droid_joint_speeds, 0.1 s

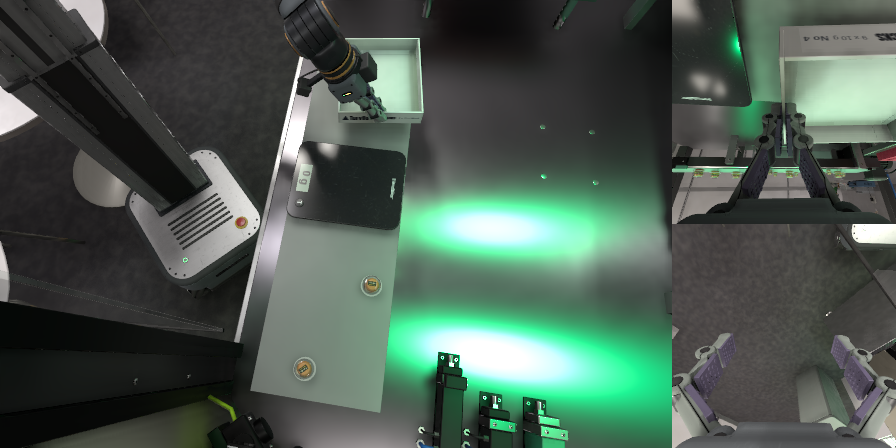R joints -18 83 89 84 -72 -1, 393 -547 174, 0 0 -100, 0 100 0, 106. L joints -16 41 104 13 -72 67, 422 464 73, 30 38 -88, -79 62 0, 2. Torso joints 869. Camera 755 146 717, -29 17 -94, 59 81 -3

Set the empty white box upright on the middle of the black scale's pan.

[-0.02, 0.02, 0.00, 0.02, 0.01, 0.00, 0.00, 0.00, 0.00, 0.00, 0.00, 0.00, 0.00, 1.00, 0.000]
